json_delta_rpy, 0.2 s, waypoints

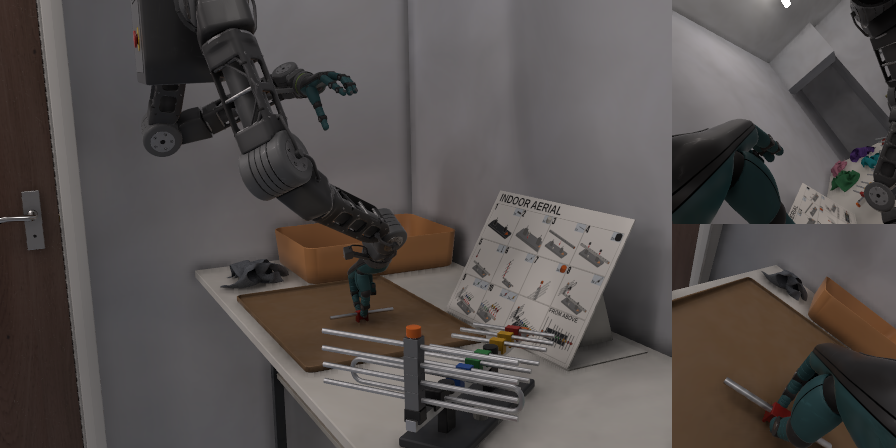R 339 -99 31, 0 1 -100, -7 100 1, 3, tips 15 34 124, 16 61 125, 6 44 73, -10 40 65. L 359 121 459, 25 -66 -71, -24 67 -70, 96, tips 15 12 123, 21 -106 124, 4 -106 125, -13 -107 122. Base. Camera -186 -1776 579, 27 94 -20, 96 -28 -4

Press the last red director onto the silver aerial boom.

{"right": {"position": {"x": 0.0, "y": 0.0, "z": 1.0}, "grip": 0.00, "thumb": {"thumb_x": 1.8, "thumb_y": 17.7, "thumb_z": -6.4}, "index": {"index_x": 2.6, "index_y": -16.6, "index_z": -6.5}, "middle": {"middle_x": 0.0, "middle_y": 0.0, "middle_z": -2.8}, "ring": {"ring_x": 0.0, "ring_y": 0.0, "ring_z": -2.8}}, "left": {"position": {"x": -0.1, "y": 0.2, "z": -0.2}}, "base": {"forward": 0.1, "left": 0.0, "turn_left": 0.0}}
